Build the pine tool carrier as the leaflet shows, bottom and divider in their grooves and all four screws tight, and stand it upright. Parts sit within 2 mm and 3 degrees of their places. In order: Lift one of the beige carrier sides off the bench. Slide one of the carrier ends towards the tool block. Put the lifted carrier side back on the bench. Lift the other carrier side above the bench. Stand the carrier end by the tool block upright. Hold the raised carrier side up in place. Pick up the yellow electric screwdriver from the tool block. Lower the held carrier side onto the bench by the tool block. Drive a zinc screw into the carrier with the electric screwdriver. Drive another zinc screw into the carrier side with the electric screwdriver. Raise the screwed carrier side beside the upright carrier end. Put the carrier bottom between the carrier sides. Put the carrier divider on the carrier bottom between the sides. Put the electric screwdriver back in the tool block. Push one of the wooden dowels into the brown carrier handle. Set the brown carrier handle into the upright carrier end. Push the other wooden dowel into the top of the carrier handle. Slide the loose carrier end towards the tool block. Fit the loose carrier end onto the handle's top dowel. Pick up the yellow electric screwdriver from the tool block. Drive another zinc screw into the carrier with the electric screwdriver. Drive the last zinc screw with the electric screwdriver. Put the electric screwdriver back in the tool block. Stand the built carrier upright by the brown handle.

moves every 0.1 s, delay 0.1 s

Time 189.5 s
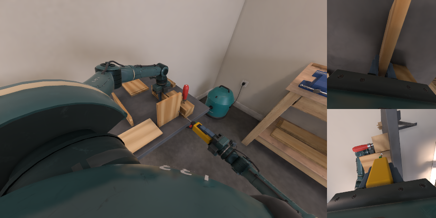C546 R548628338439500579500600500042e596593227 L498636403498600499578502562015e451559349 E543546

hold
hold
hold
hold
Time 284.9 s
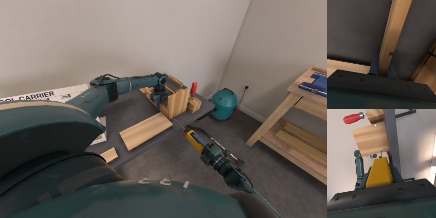C543 R538629336442500581500600500042e593605222 L495637397499600499580501559015e448563342 E534543

R495500508
R496501507
R497501506
R498501505
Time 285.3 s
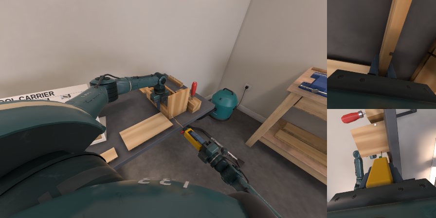C543 R536629338442500581500600500042e592605224 L495637397499600499580501559015e448563342 E534543

hold
hold
hold
hold
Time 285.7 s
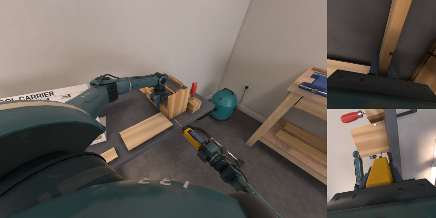C543 R536629338442500581500600500042e591605225 L495637397499600499580501559015e448563342 E534543

hold
R500502503
hold
hold
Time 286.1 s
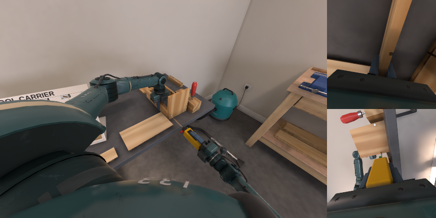C543 R536629339442500581500600500042e591605225 L495637397499600499580501559015e448563342 E534543

hold
R501500502
R502499502
hold
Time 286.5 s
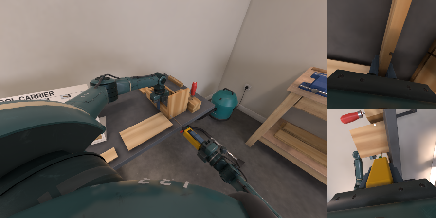C543 R537629339442500581500600500042e591605225 L495637397499600499580501559015e448563342 E534543

hold
hold
hold
hold
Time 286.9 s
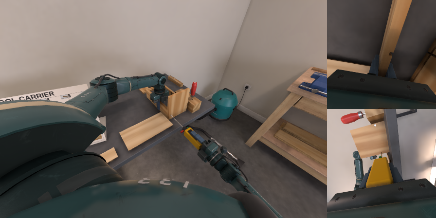C543 R537629339442500581500600500042e591605225 L495637397499600499580501559015e448563342 E534543

hold
hold
hold
hold
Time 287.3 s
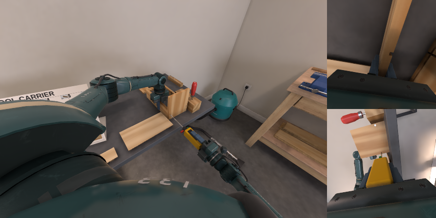C543 R537629339442500581500600500042e591605225 L495637397499600499580501559015e448563342 E534543

R501500501
hold
R501500501
hold
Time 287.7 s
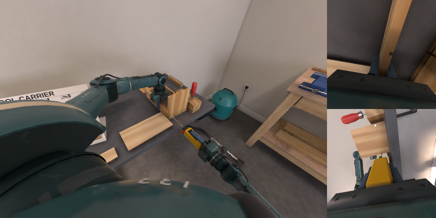C543 R537629339442500581500600500042e592605225 L495637397499600499580501559015e448563342 E534543

hold
hold
hold
hold
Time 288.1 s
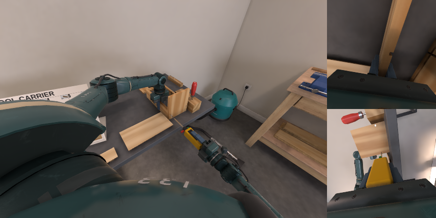C543 R537629339442500581500600500042e592605225 L495637397499600499580501559015e448563342 E534543

hold
hold
hold
hold
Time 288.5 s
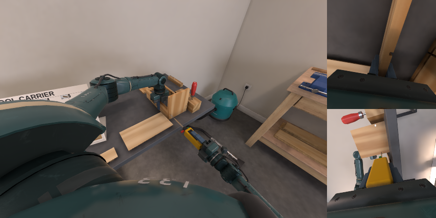C543 R537629339442500581500600500042e592605225 L495637397499600499580501559015e448563342 E534543

hold
R499501502
R499501503
hold
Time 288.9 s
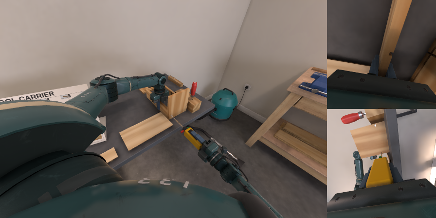C543 R537629339442500581500600500042e591605225 L495637397499600499580501559015e448563342 E534543

R499500503
hold
R499501503
R499501503
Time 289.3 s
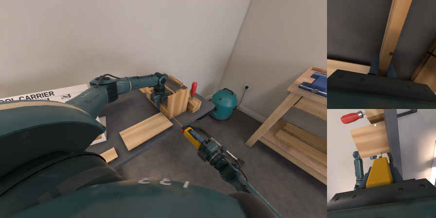C543 R536629339442500581500600500042e591605226 L495637397499600499580501559015e448563342 E534543

R499500503
R499500503
R499501503
R499501503
